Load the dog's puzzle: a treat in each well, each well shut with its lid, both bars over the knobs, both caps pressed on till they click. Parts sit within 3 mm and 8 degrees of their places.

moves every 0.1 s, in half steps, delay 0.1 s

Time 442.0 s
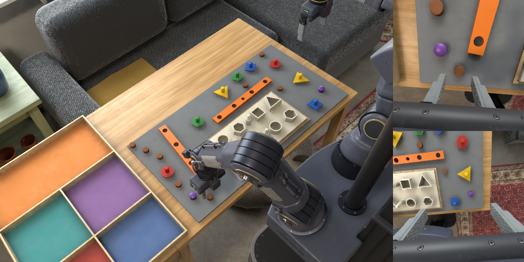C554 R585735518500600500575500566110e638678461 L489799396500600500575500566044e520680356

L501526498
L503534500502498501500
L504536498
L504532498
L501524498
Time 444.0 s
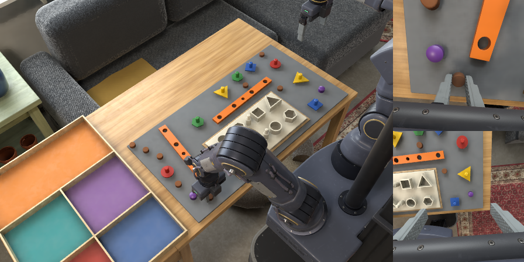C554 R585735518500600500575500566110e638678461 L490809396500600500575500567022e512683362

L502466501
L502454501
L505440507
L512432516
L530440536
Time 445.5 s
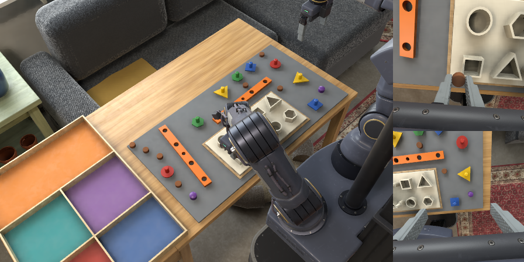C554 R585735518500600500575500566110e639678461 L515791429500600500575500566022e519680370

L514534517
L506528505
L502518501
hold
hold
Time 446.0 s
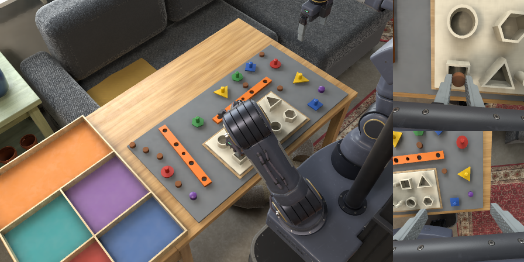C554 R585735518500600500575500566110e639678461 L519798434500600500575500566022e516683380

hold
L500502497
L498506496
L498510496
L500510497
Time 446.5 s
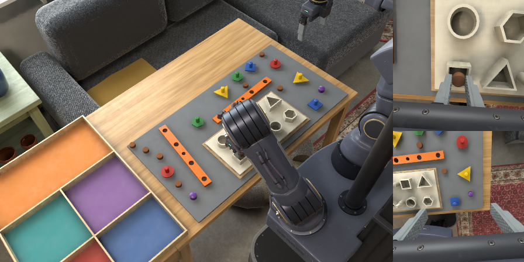C554 R585735518500600500575500566110e639678461 L519799434500600500575500566022e516683380

L500508497
L500504497
hold
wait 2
L501498498500500500509
hold
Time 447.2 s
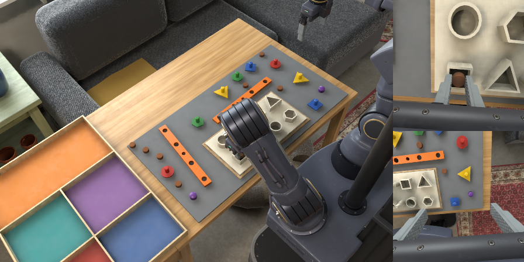C554 R585735518500600500575500566110e639678461 L519801433500600500575500566022e515683381

hold
hold
hold
hold
L501492498500500500511
L500482497
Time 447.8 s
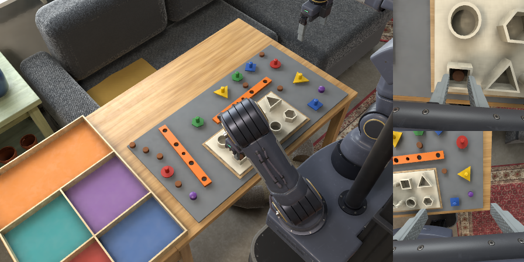C554 R585735518500600500575500566110e639678461 L519801433500600500575500566031e515683381

L494466495
L482456493
L461458484
L440472475
L421486466
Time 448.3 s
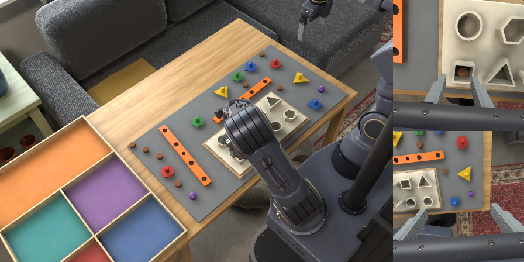C554 R585735518500600500575500566110e639678461 L515793432500600500575500566042e517681374

L411494462
L406498461
L409498461
L408498460499500502500
L409496461
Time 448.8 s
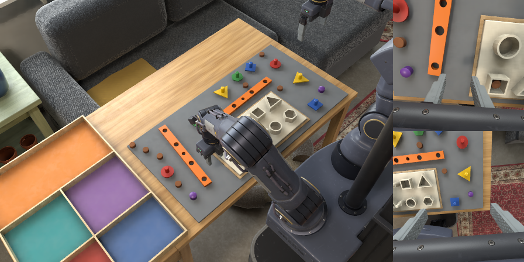C554 R585735518500600500575500566110e639678461 L492791423501600500575499566042e515682367

L408496460
L409500461
L415518464
L423538467
L447558475
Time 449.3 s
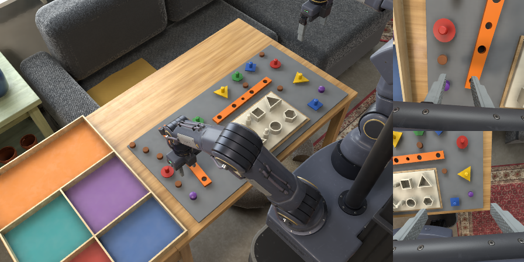C554 R585735518500600500575500566110e639678461 L469792413501600500575500566042e509685366

L475568486
L492564493
L500550497
L501530498
L501516498e489510501
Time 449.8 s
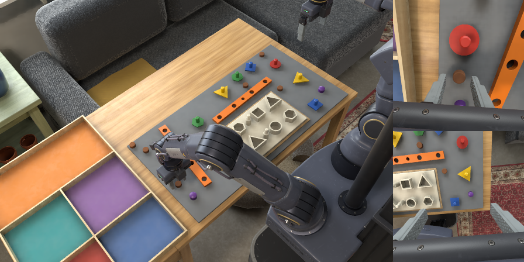C554 R585735518500600500575500566110e639678461 L461807410500600500575500566042e499692371

L500506500
hold
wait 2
L501498498500500500478
hold
hold
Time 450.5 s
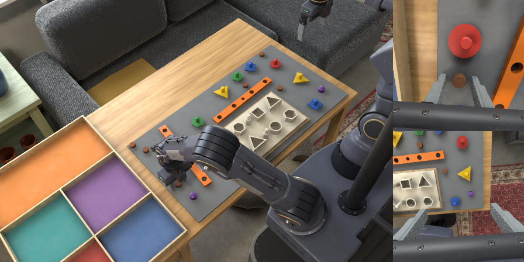C554 R585735518500600500575500566110e639678461 L461809410500600500575500566042e498693371

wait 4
L501500498500500500497
hold
hold
L501490498
L501478498
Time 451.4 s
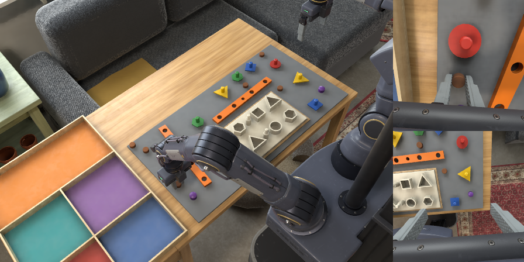C554 R585735518500600500575500566110e639678461 L461809410500600500575500566022e498693371

L502462501
L502448501
L510432504
L525426508
L550440522
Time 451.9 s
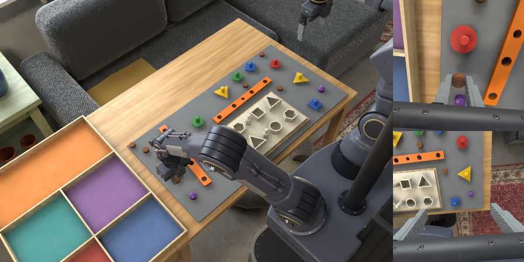C554 R585735518500600500575500566110e639678461 L462799410500600500575500566022e503689367

L573458534
L585480542
L588492548
L587500549
L589502550
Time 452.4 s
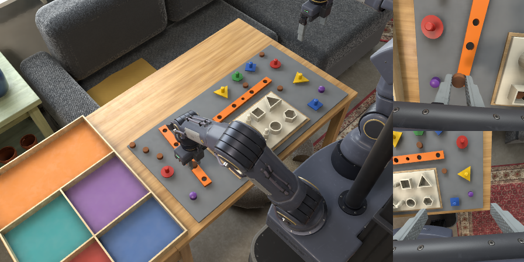C554 R585735518500600500575500566110e639678461 L479790419500600500575500566022e512683366

L591500547
L594498547
L591498547
L591500547
L590500546503498500500
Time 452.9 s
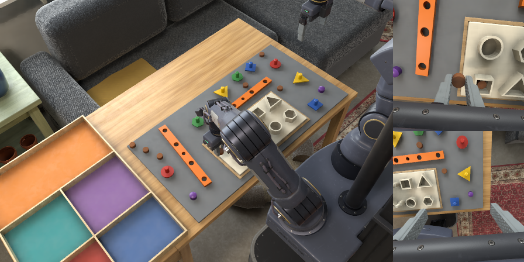C554 R585735518500600500575500566110e639678461 L503790432500600499575501566022e515682373

L587498543
L588498545
L590504543
L576520534
L557534526
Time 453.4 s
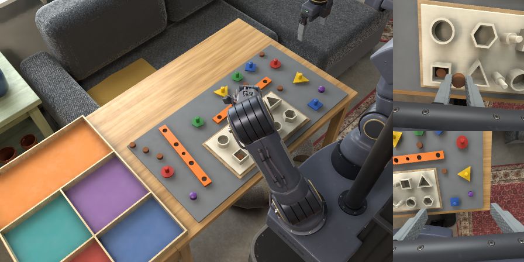C554 R585735518500600500575500566110e639678461 L526790444499600500575500567022e519682384

L535542515e496516550
L515538505
L504530498
L498516499
L500508497
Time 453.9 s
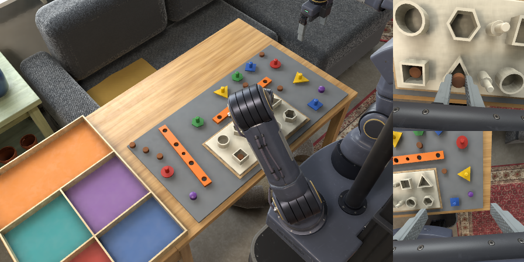C554 R585735518500600500575500566110e639678461 L534799448500600500575500567022e519685394

hold
hold
hold
L500498500500500500509
hold
hold
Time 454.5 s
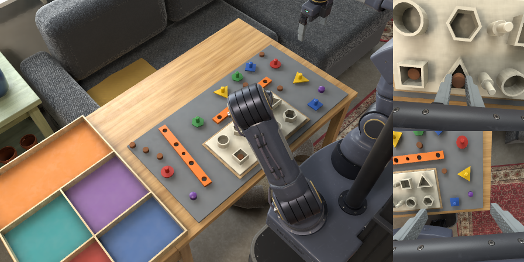C554 R585735518500600500575500566110e639678461 L534800448500600500575500567022e519685395

hold
L500498497
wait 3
L501490498500500500511
L500480497
L494466498
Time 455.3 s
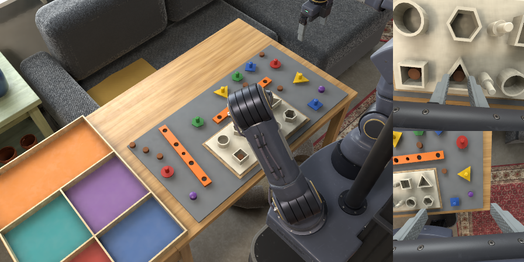C554 R585735518500600500575500566110e639678461 L534800448500600500575500567031e519685395

L481458497
L456460496
L433472492
L414486492
L404494491
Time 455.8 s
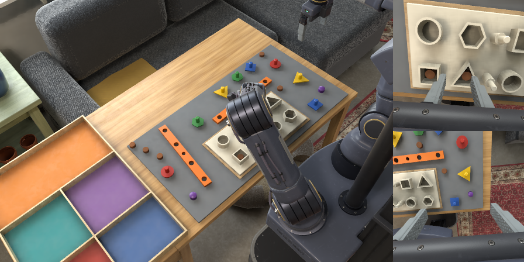C554 R585735518500600500575500566110e639678461 L525791447500600501575500567042e518683387

L402498491
L407500491
L406502490
L403502490
L401500489499502502500
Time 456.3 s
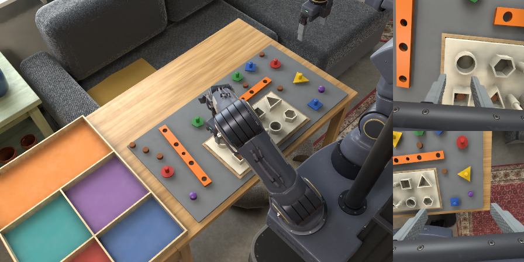C554 R585735518500600500575500566110e639678461 L498791445500600500575500567042e509687382

L403498490
L403500490
L404500491
L403498490
L401498489
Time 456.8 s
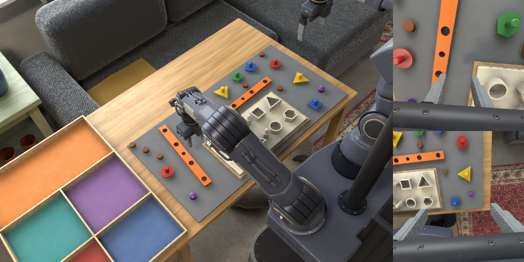C554 R585735518500600500575500566110e639678461 L475791443500600500575500566042e503691383

L403498487
L404502488
L413516488
L423536489
L450556494
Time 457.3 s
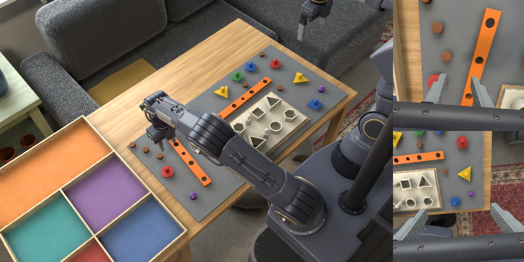C554 R585735518500600500575500566110e639678461 L450792440500600500575500566042e494699385

L477566499
L493560502
L500548500
L502530501e487518502
L502514501
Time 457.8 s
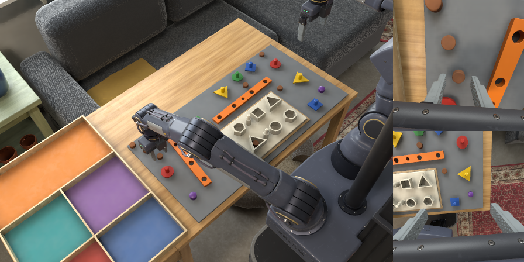C554 R585735518500600500575500566110e639678461 L443807440500600500575500566042e488709389

hold
L501500498
hold
hold
L501498498500500500478
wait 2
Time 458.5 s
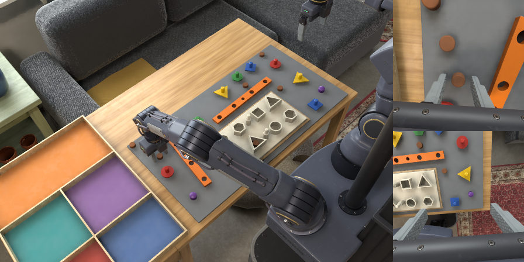C554 R585735518500600500575500566110e639678461 L443809440500600500575500566042e487710389

hold
hold
hold
L502498501500500500497
hold
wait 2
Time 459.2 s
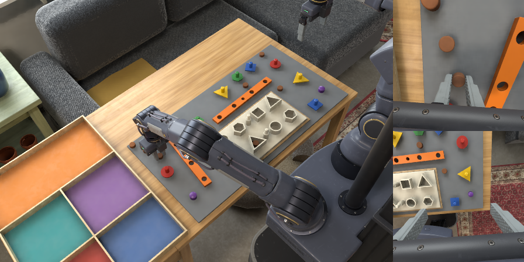C554 R585735518500600500575500566110e639678461 L443809440500600500575500566022e486710389

L501492498
L501482498
L501466498
L503452500
L509436502
L519430506
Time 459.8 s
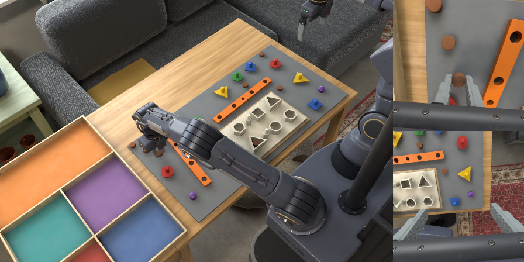C554 R585735518500600500575500566110e639678461 L443801440500600500575500566022e489706387

L544436514
L566454525
L580474533
L583490535
L585498536
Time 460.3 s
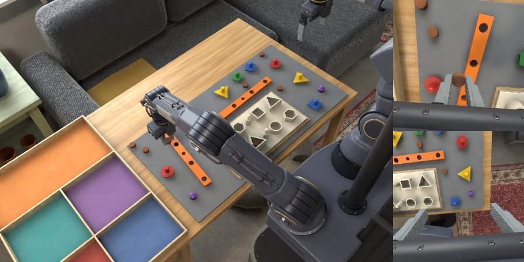C554 R585735518500600500575500566110e639678461 L455790445500600500575500566022e496698387

L588500536
L588498536
L592496537
L589496538
L588498536501500498500
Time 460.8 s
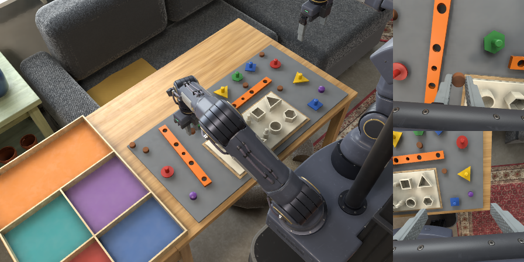C554 R585735518500600500575500566110e639678461 L478790455499600500575501566022e503694391

L588498536
L588498536
L590498536
L588498536e523500528
L589498538e523502531
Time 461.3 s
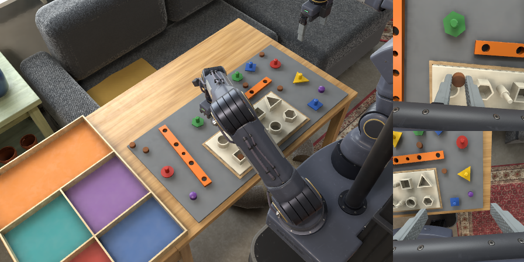C554 R585735518500600500575500566110e639678461 L500789465500600500575500566022e510691398

L586500538e525504535
L586498535
L589498535
L586500535503500500500
L585508534
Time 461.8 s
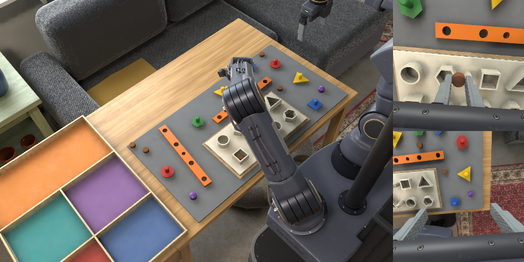C554 R585735518500600500575500566110e639678461 L525789476500600500575500566022e519692408

L571526527
L554540520
L528546511
L512542505
L501530498
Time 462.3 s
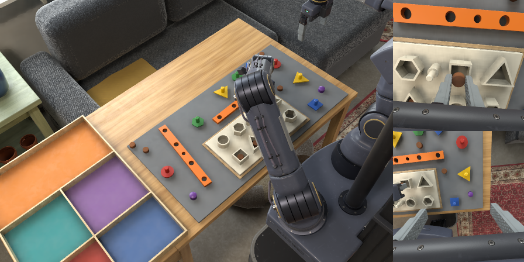C554 R585735519500600500575500566110e639678461 L538796482500600501575500566022e525695416

L500514497
L500504497
hold
hold
L498500499500500500509
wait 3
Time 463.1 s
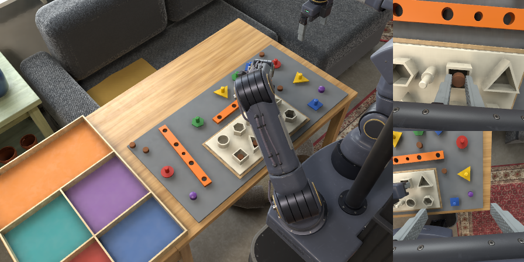C554 R585735518500600500575500566110e639678461 L539801482500600501575500566022e525697419

hold
L500500497
hold
hold
L500492497500500500511
L498480496
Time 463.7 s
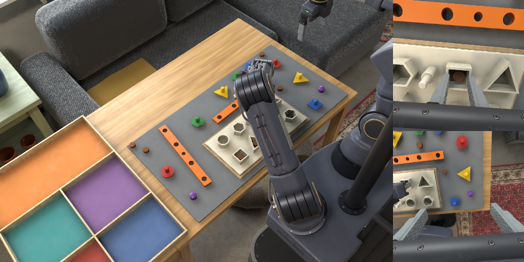C554 R585735519500600500575500566110e639678461 L539801482500600501575500566038e525697419

L497464497
L491454495
L469452489
L446458480
L424472474
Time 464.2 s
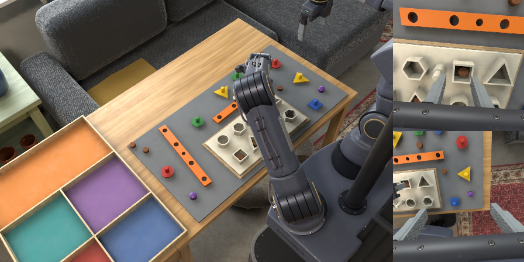C554 R585735519500600500575500566110e639678461 L532790480500600501575499566042e522693412

L416488472
L409498471
L409500471
L409500471
L409498471e463508473
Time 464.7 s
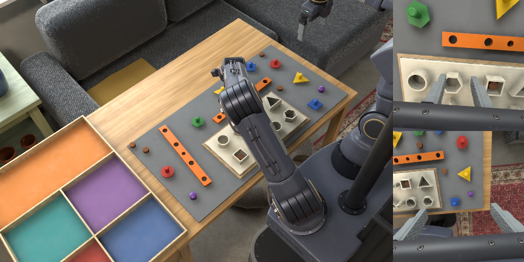C554 R585735518500600500575500566110e639678461 L512789474500600501575499566042e515693405

L410498470e463510476
L407498470e464512477
L410496470
L407496467499500502500
L407498470
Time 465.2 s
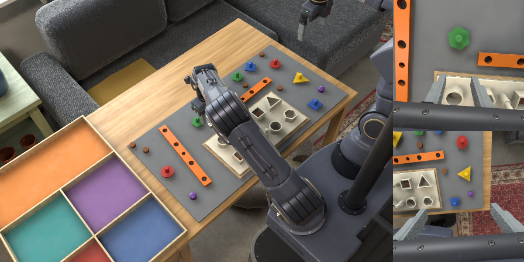C554 R585735518500600500575500566110e639678461 L488789466500600501575499566042e506695398

L404502473
L409502474
L412498474
L413498472
L410498470
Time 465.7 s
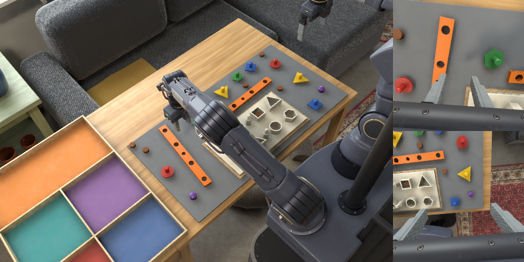C554 R585735518500600500575500566110e639678461 L464789459500600500575500566042e498700395

L410498470
L411500471
L409502471
L411508471
L422524474
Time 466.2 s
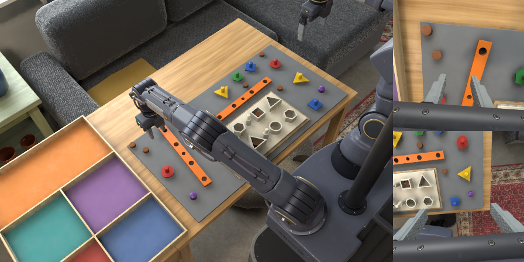C554 R585735518500600500575500566110e639678461 L441789452500600500575500566042e490708394

L432544478
L459562486
L481568491
L497558497
L500542500
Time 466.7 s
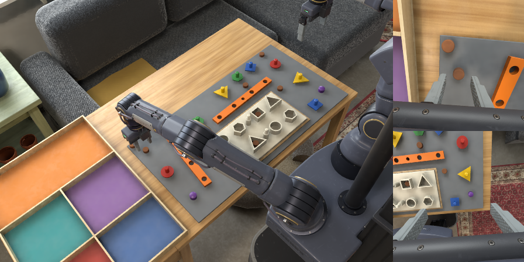C554 R585735518500600500575500566110e639678461 L428803448500600500575500566042e483720397

L500528500
L501516498
hold
L503500500
hold
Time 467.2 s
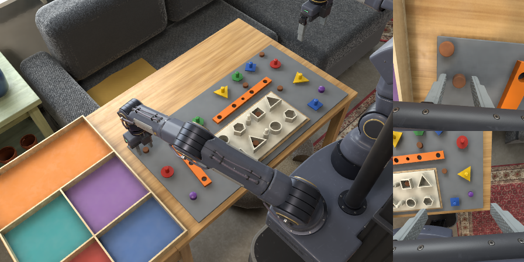C554 R585735518500600500575500566110e639678461 L428809448500600500575500566042e482723397

hold
L501498498500500500478
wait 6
L501498498500500500497
hold
hold
hold
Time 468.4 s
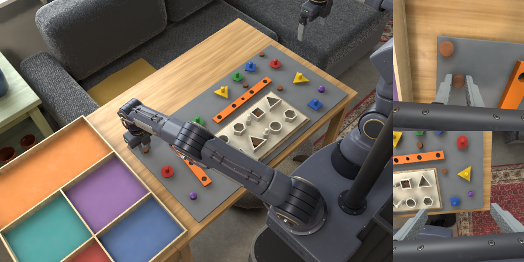C554 R585735518500600500575500566110e639678461 L428809448500600500575500566022e482723397

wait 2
L503490500
L503480500
L501462498
L503448500
L511432502
L526426504
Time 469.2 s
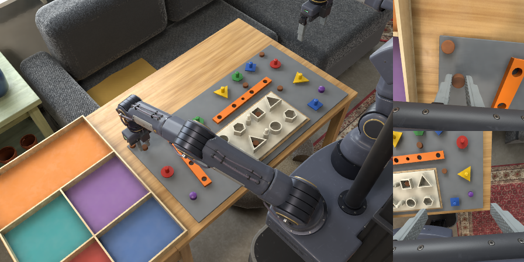C554 R585735518500600500575500566110e639678461 L428802448500600500575500566022e483720397

L552440508e523450483
L579462513e530444481
L596482517e534446485
L600494515
L600498513
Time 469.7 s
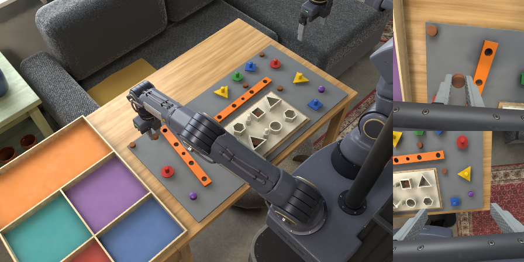C554 R585735518500600500575500566110e639678461 L443790451500600500575500566022e490707393

L599498511
L599498514
L601498518
L599498520
L599498520
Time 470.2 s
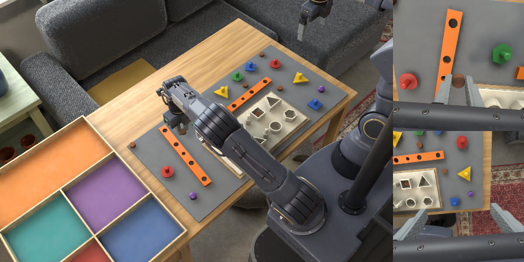C554 R585735518500600500575500566110e639678461 L469790455499600500575501566022e499697391

L598498519
L598498519
L601496518
L603498518
L601502518
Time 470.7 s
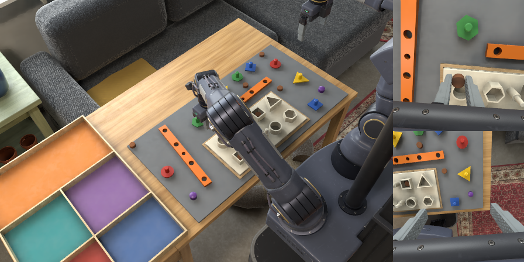C554 R585735518500600500575500566110e639678461 L497789461500600500575500566022e510691395

L596508517
L580522511
L563536507
L538544502e501514527
L517540502
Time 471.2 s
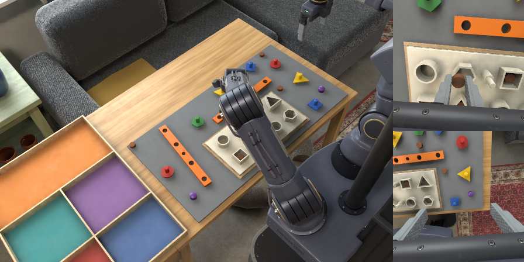C554 R585735518500600500575500566110e639678461 L516794465500600500575500566022e515690400

L504528498
L501516498
hold
hold
hold
